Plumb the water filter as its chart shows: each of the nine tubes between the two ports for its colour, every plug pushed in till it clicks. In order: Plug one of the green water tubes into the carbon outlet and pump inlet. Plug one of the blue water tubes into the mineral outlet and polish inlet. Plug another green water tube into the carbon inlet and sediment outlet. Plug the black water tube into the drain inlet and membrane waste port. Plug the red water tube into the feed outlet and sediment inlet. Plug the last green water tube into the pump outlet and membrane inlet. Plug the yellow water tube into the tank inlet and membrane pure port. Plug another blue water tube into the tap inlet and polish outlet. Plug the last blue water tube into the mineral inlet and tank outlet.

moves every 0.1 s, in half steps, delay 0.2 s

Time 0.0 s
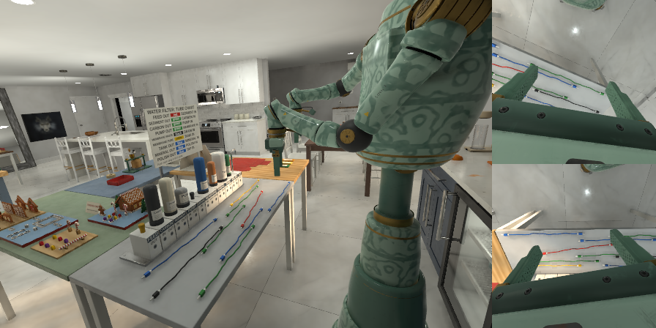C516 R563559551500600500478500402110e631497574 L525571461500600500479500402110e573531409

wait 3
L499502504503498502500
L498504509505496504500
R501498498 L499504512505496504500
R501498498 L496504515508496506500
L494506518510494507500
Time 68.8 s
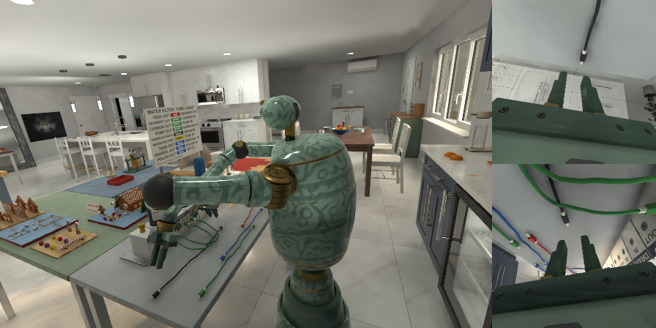C516 R447641514516586548406498534024e488561532 L407642424474587457588502452024e440555391

R504500498500504500500
hold
hold
R503502500 L500500500
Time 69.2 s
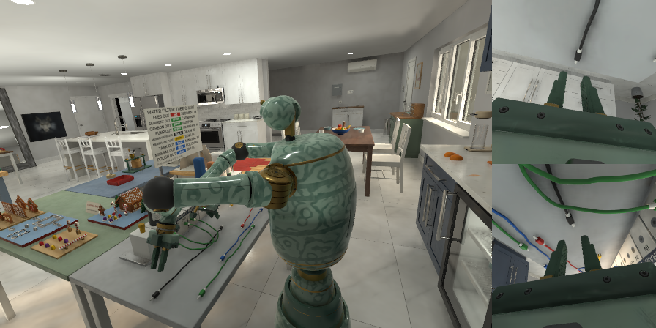C516 R448641513519586547409498541024e488562531 L408643422478587456591502459024e440556390

R505512504500498500500 L499510494
R507526510498494499500 L498526489498500499500
R512544517498490499500e503530522 L496544482
R516560522498488499500 L495558476498500499500
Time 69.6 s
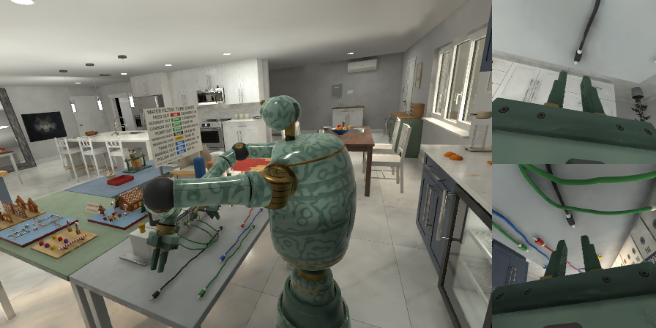C516 R449643514519586547408498540024e488563531 L408644422478587456591502459024e440556390

R514562521498490499500 L495560476
R512552517500492500500 L498552483
R507540510 L498540489501500498500
R504530505 L499530494
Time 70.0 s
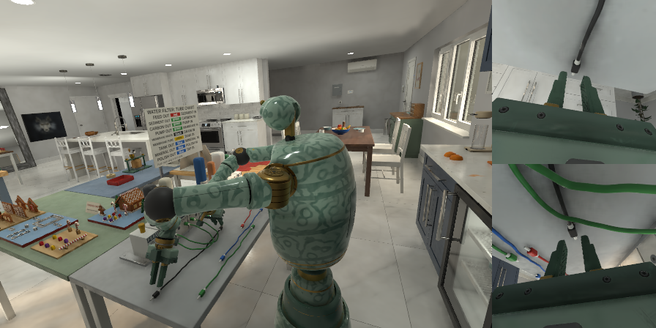C516 R452656518516587547406500533024e488570535 L406656417479586454591501459024e439563390

R500520503 L500520497
R502514501 L500512497
R502506501
L502500501
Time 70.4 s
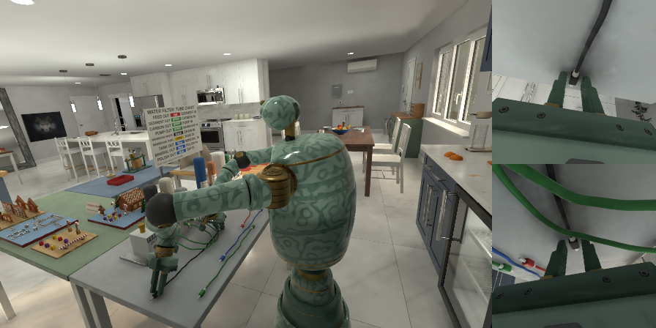C516 R452662519516586548405500532024e489575536 L406663416480587455591500459024e439568391

hold
R500500500498500499476 L500500500500500500476
hold
hold
R503498500
